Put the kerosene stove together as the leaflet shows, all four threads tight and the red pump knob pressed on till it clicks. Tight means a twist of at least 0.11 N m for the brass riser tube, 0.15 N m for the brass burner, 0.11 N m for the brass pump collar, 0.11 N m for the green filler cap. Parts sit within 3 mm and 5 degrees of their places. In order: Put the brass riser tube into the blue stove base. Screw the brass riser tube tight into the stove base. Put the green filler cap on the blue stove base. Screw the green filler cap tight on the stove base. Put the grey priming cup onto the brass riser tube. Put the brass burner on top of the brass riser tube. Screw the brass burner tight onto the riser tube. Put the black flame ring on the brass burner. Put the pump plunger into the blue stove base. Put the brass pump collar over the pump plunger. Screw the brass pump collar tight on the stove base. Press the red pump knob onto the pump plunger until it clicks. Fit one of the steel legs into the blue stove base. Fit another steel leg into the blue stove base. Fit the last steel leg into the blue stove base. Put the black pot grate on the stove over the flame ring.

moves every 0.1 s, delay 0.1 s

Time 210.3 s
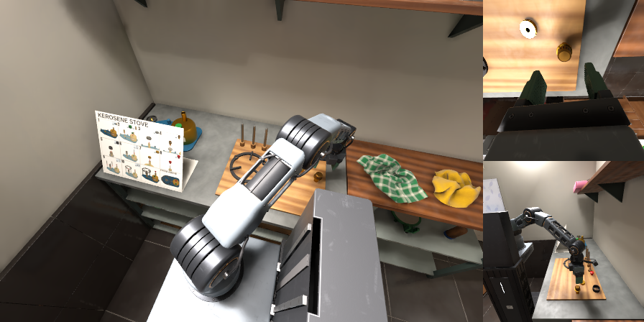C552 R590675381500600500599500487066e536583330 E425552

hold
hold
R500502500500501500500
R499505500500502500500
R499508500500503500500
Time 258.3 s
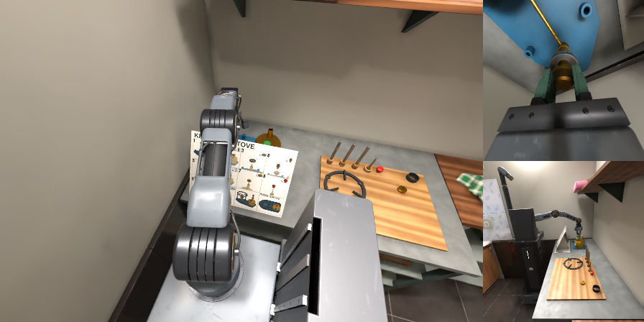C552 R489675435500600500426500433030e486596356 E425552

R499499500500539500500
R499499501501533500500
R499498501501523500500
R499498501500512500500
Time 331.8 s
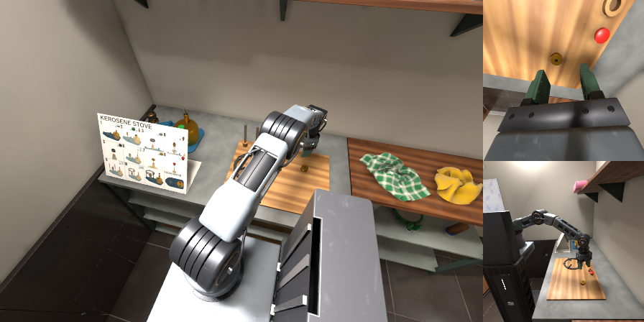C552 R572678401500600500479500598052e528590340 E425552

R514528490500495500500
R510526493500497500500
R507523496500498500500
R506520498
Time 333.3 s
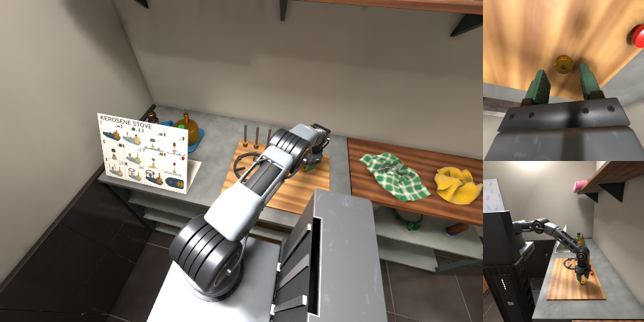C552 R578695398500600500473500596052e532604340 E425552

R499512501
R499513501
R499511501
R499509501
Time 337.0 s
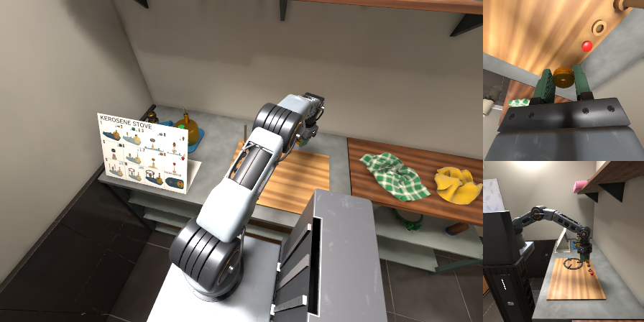C552 R562660408500600500446500584034e520580341 E425552

R464477521500485500500
R462480522500485500500
R462483522500485500500
R462486521500485500500
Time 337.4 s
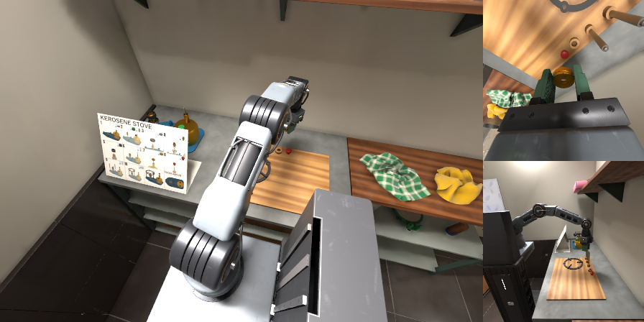C552 R546651417500600500428500570034e512577344 E425552

R462490521500485501500
R462495520500485501500
R466498517500486500500
R470500514501488500500
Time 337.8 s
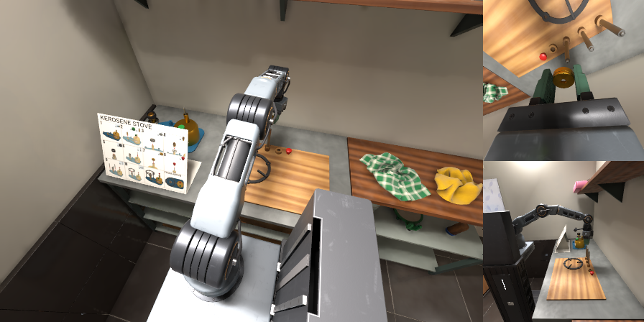C552 R530647426500600500414500551034e504580348 E425552

R475500512501492500500
R480499510500495500500
R488499506500497500500
hold
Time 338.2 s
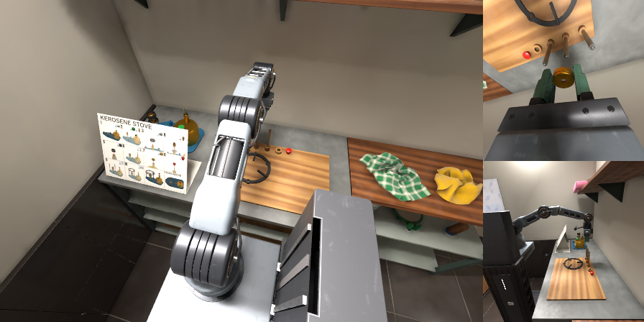C552 R520647431500600500409500541034e500582350 E425552

hold
hold
hold
B504500502
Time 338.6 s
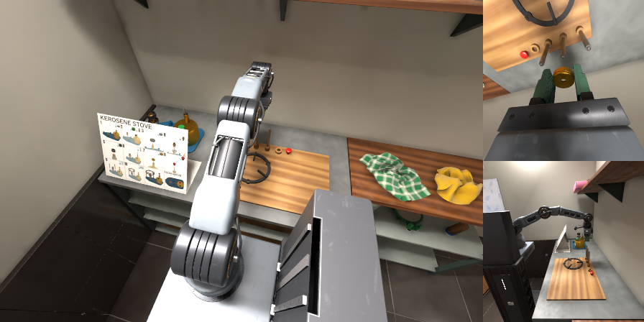C552 R519647431500600500409500541034e500582350 E425552

B508500504
B507500504
B506500502
B512500500
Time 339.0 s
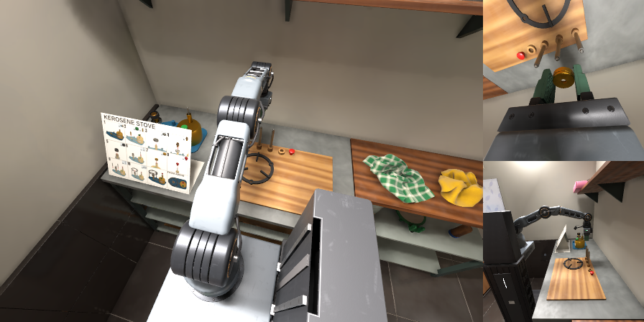C552 R519647431500600500409500541034e500582350 E425552

R499500500 B522500499
B533500500
B543500500
B551500500
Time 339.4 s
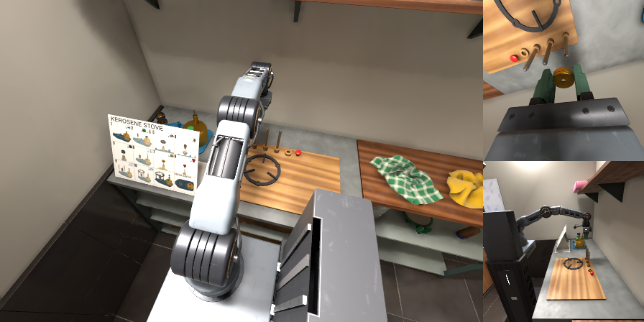C552 R519647431500600500409500541034e500582350 E425552

B557500499
B562500499
B565500499
B567500500
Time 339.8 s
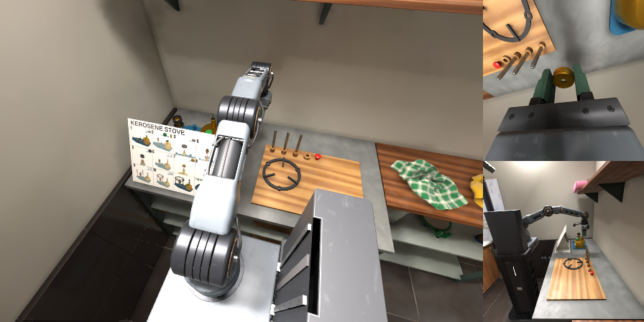C552 R519647431500600500409500541034e500582350 E425552

B565500500
B562500500
B556500500
B550500500
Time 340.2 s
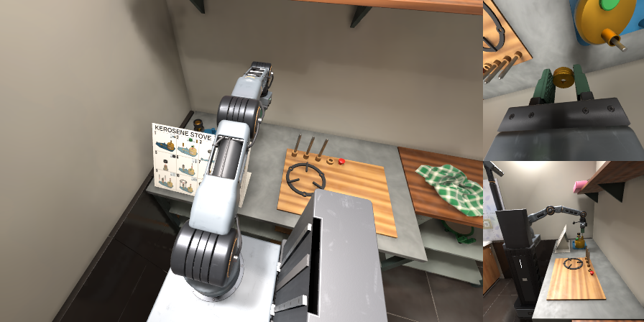C552 R519647431500600500409500541034e500582350 E425552

B541500500
B532500500
B522500500
B511500500
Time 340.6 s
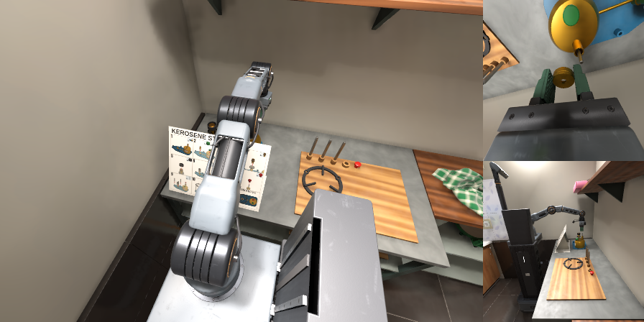C552 R520647431500600500409500541034e500582350 E425552

hold
hold
hold
hold
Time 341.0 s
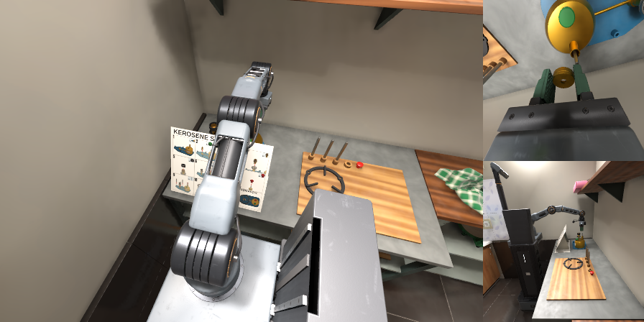C552 R519647431500600500409500541034e500582350 E425552

R498501502
R496501504
R492502506
R491502507
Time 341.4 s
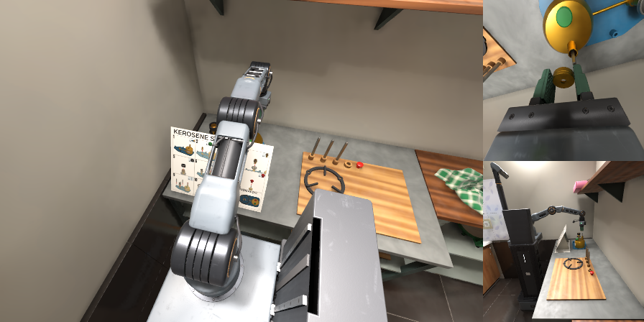C552 R517648433500600500409500541034e499584351 E425552

R492502506
R494502505
R495501504
R497501504
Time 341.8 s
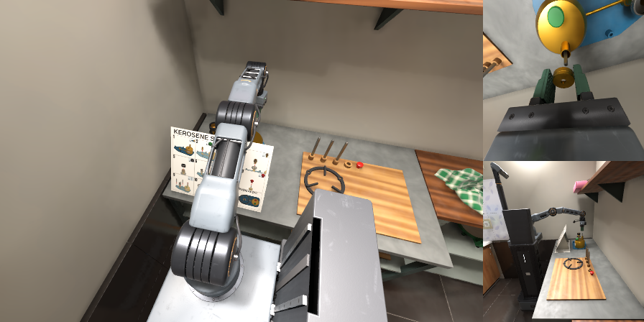C552 R515648435500600500409500541034e498588353 E425552

R498501502
hold
hold
hold
hold
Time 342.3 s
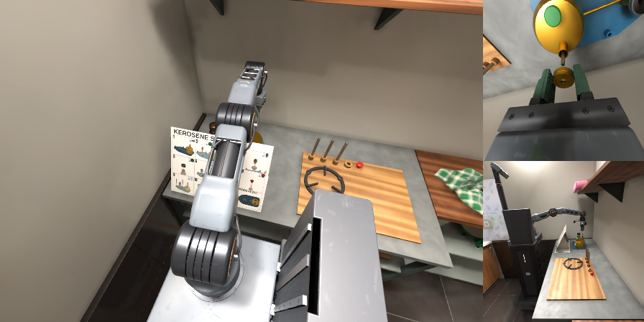C552 R514649436500600500409500541034e498589353 E425552

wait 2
R500505499
R500511498
R500513499
R500512500
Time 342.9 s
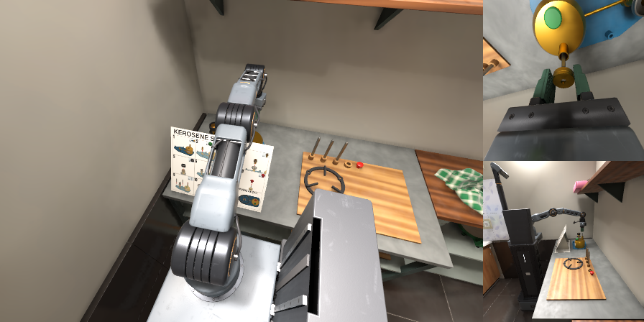C552 R514652435500600500409500541034e498590353 E425552

R500513500
R500513500
R500509500
R500505501
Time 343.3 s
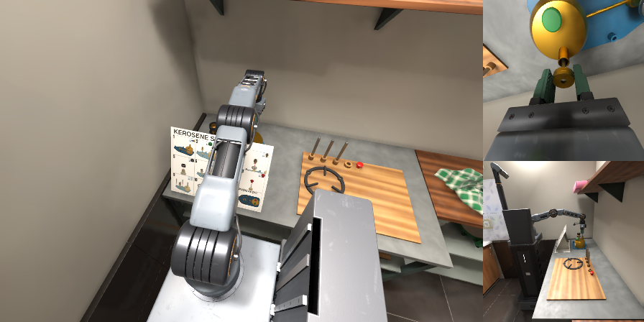C552 R514658435500600500409500541034e498592354 E425552

R501504500
R501504500
R500505500
R499505499
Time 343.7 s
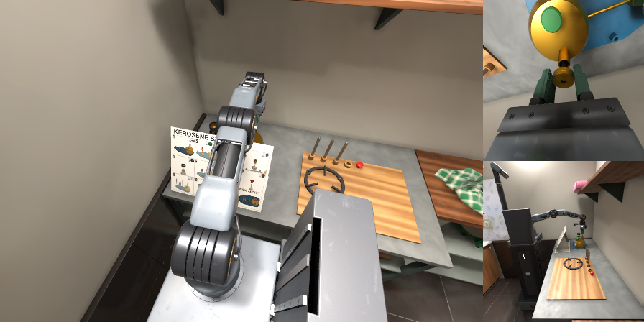C552 R514659436500600500409500541034e498593354 E425552

R499505500
R500503501
R500503500
hold
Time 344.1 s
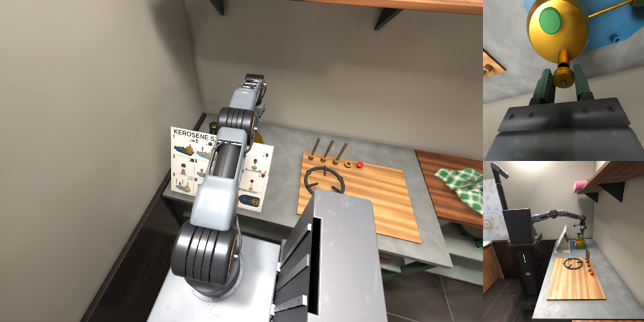C552 R514661435500600500409500541034e498594354 E425552

R500499500
hold
hold
hold
R500503500
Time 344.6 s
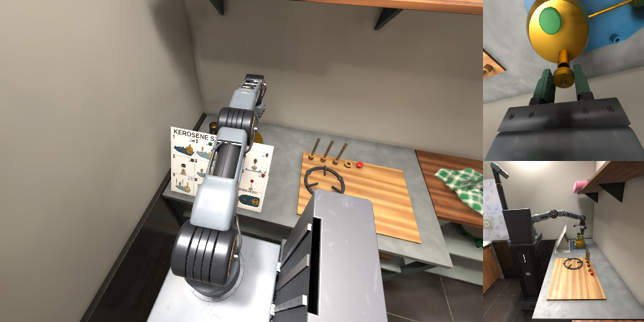C552 R514661436500600500409500541034e498594354 E425552

R500505500
R499506500
R499506500
R500506500
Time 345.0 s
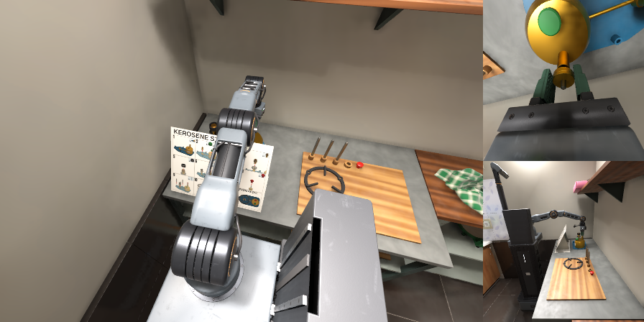C552 R514664436500600500409500541034e498595355 E425552

R500505500
R500504499
R500504499
R500503500
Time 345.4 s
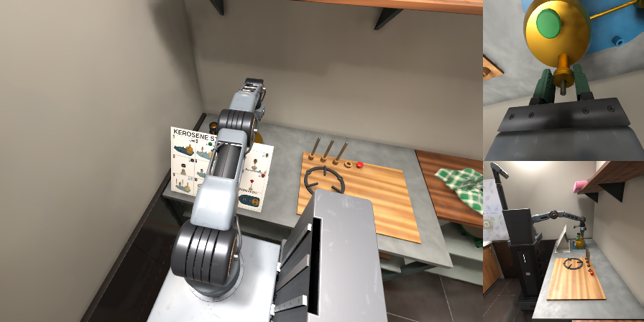C552 R514666435500600500409500541034e498596355 E425552

R499503500
R499502500
R500502500
R500503500
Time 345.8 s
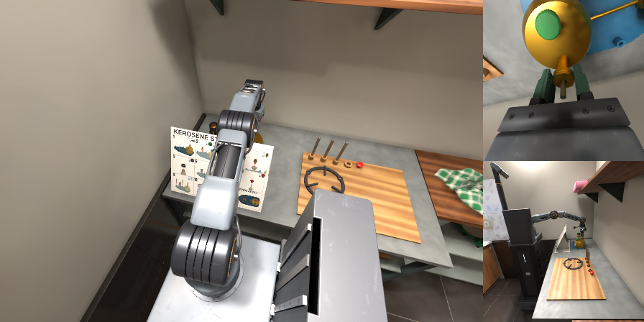C552 R514667436500600500409500541034e498597355 E425552

R501503500
hold
hold
hold
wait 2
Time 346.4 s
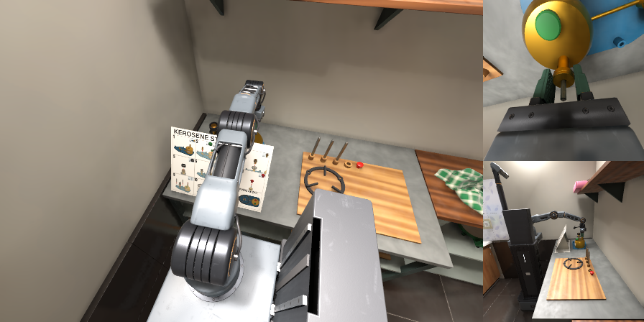C552 R514668436500600500409500541034e498597355 E425552

R500502500500508500500
R500502500500518500500
R500502500500531500500
R500502500500543500500
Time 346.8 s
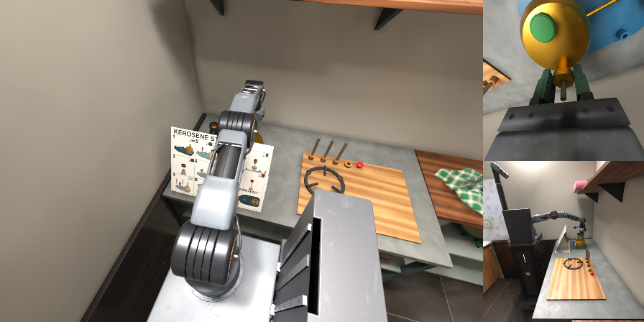C552 R514668436500600500423500564034e498597355 E425552

R501502500500548500500
R501502500500549500500
R501502501500550500500
R500502501500550500500
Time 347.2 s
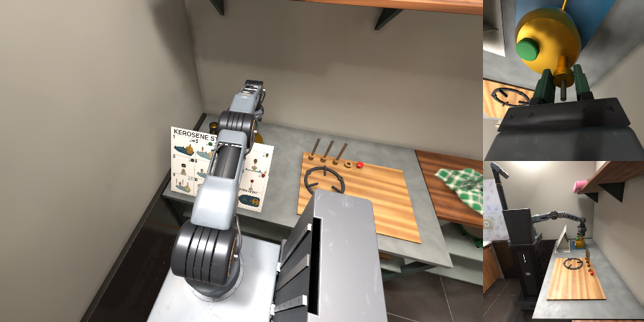C552 R514668436500600500485500599034e498598355 E425552

R501502500501549500500
R501502500501549500500
R501502500500549500500
R501502499500549500500
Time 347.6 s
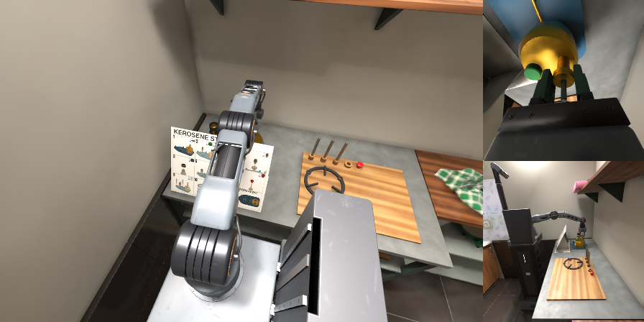C552 R514668436500600500555499583034e498598355 E425552

R500502499500550500500
R500502499500550501500
R500502498500550501500
R500502498500550500500
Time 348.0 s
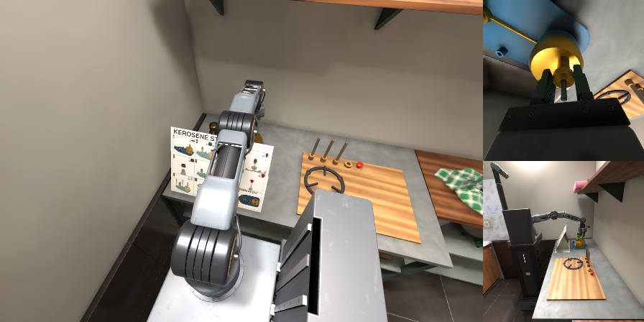C552 R514668436500600501597500524034e498597355 E425552

R500501498499549500500
R499501497499549501500
R499501498500549501500
R499501498500549501500
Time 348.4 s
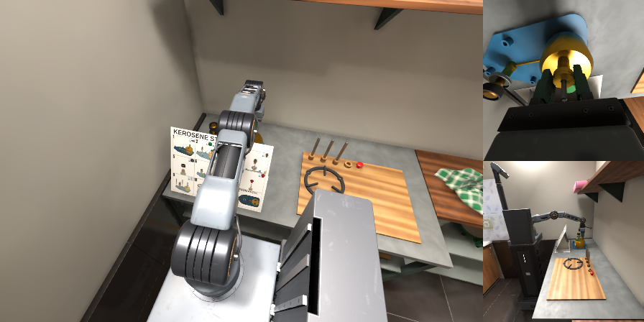C552 R515668436501600501588500452034e498597355 E425552

R499501498499549501500
R499501498499549501500
R499501498500549501500
R499501498500549500500
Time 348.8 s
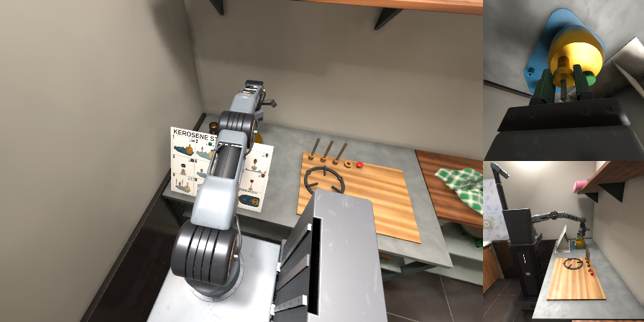C552 R515668436500600501533500406034e498597355 E425552

R499501498500549500500
R499502499500549501500
R498502499500549501500
R498502499500550500500
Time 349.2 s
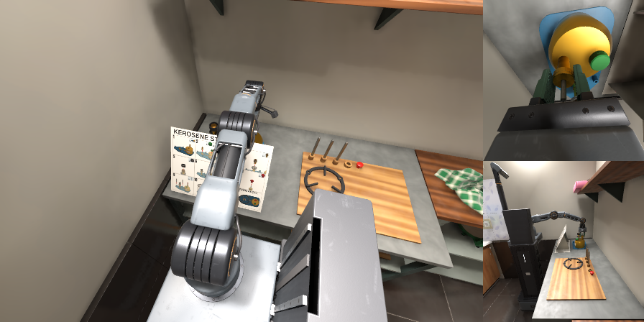C552 R515668436500600501461501408034e498597355 E425552

R499502500500550500500
R499502500500548501500
R499502500500549500500
R499501500500547500500
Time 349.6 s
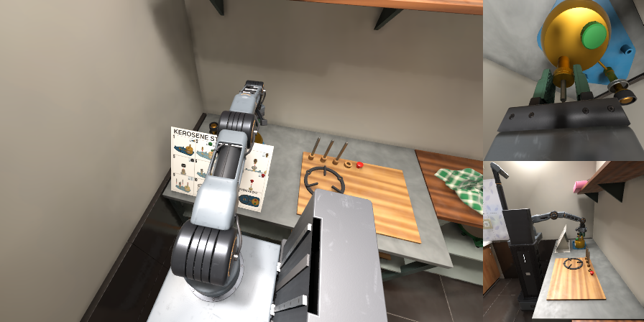C552 R514668436500600500409501459034e498597355 E425552

R499501501500537500500
R499501501500523500500
R499501501500512500500
hold
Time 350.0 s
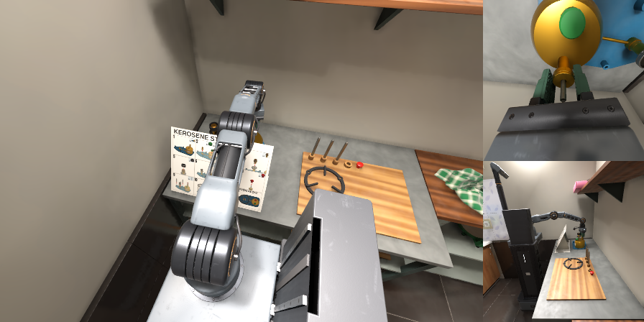C552 R514668436501600500400501497034e498598355 E425552

hold
hold
hold
R499502501500499500514
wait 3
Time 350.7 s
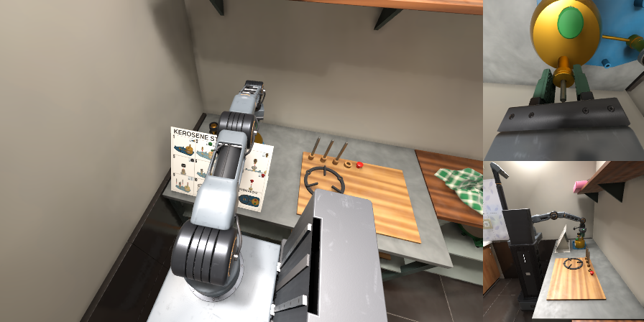C552 R514668436500600500400500497041e498598355 E425552

hold
hold
hold
hold
R500499500500493500500
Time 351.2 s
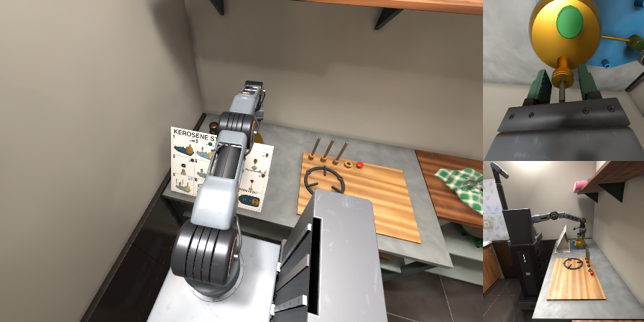C552 R514669436500600500400500497048e498598355 E425552

R500499500500483500500
R500500499500469500500
R500500499500457500500
R500500500500453500500
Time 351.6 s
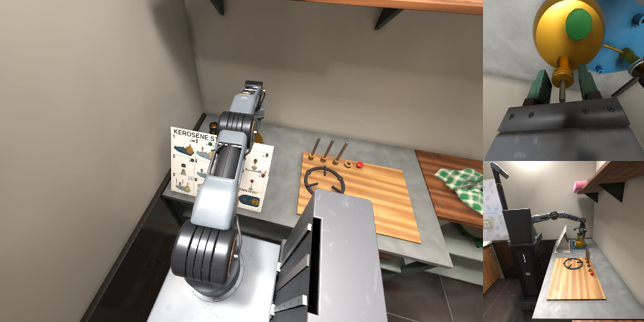C552 R514668435500600500407500463048e498597355 E425552

R500500500500452500500
R500500500500451500500
R500500500500452500500
R500500500500452500500
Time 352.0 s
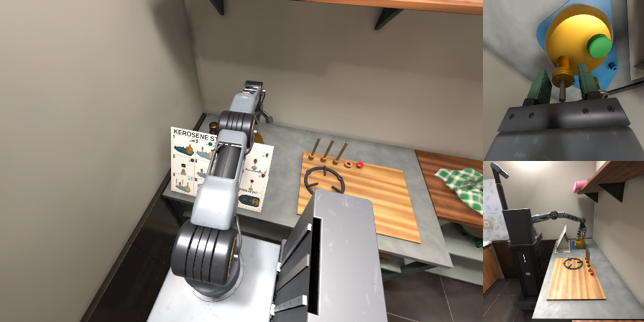C552 R514668436500600500456501410048e498597355 E425552

R500500500500451500500
R501500500500451500500
R501500499500452500500
R500500499500451500500
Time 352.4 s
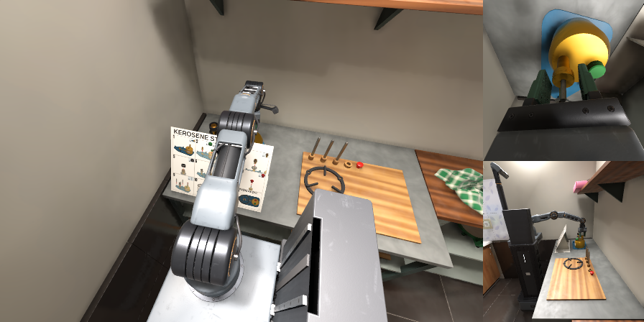C552 R515668436500600501528501404048e498597355 E425552

R499499500500452500500
R499499500500452499500
R500500500500451499500
R500499500499451500500
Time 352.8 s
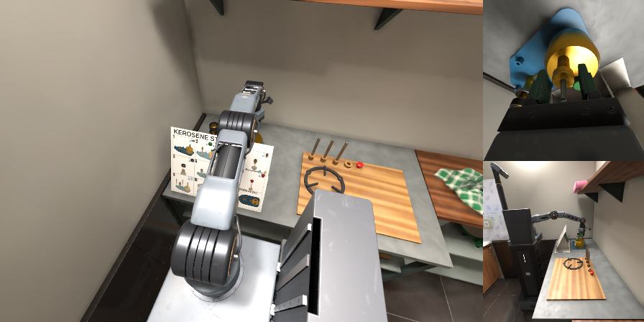C552 R514668436500600501586500448048e498597355 E425552

R500499500499452500500
R500500500500452500500
R500500499500451500500
R500500499500451500500
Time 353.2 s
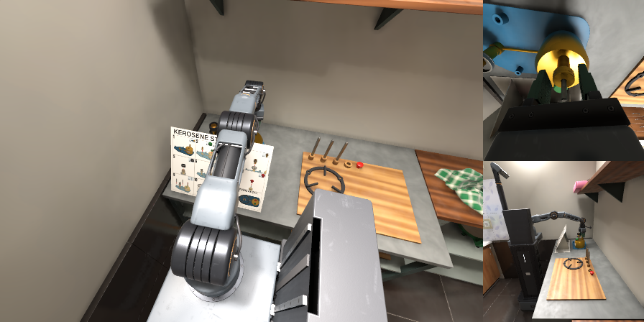C552 R514668436500600500598500519048e498597355 E425552

R500500500500452500500
R500500501500451500500
R501500500500451500500
R500500500500451500500
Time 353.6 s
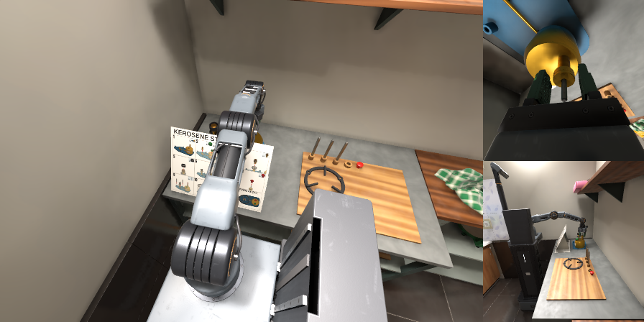C552 R514668436500600500559500581048e498597355 E425552

R500500500500452499500
R500501500500452499500
R500500500500452500500
R500500500500451500500
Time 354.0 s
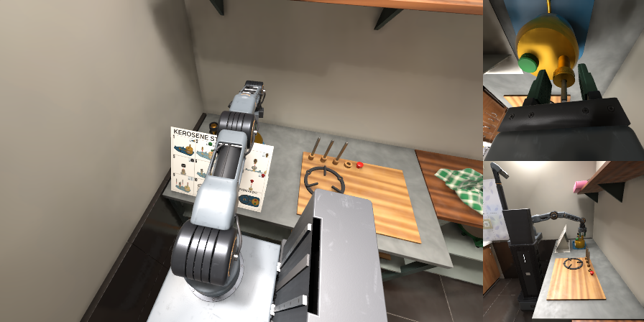C552 R514668436501600500490500599048e498597355 E425552

R500500500500451500500
R499500500500451500500
R500500500500454500500
R500500500500465500500
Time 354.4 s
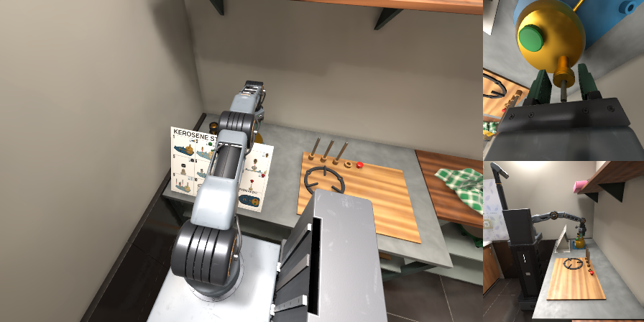C552 R514668436500600500425500567048e498597355 E425552

R500500500500477500500
R500500500500488500500
hold
hold
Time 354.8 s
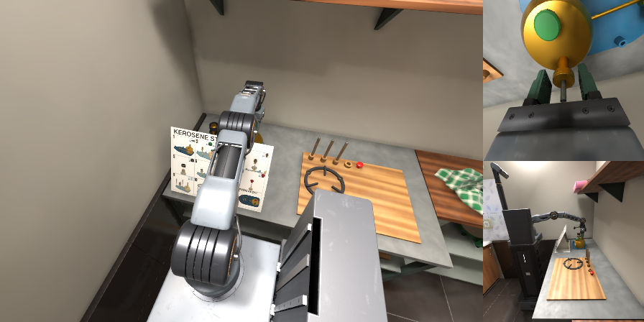C552 R514668436500600500409500541048e498597355 E425552

R500500500500501500496
hold
R500500500500500500500
hold
R500500500500500500496
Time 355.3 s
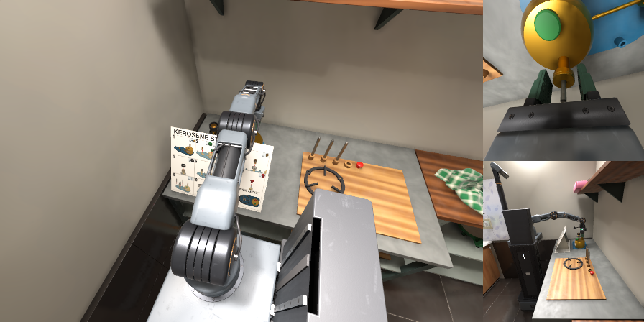C552 R514668436500600500409500541044e498598355 E425552

R500500500500500500496
R500500500500500500496
R500499500500500500496
R500499500500500500496
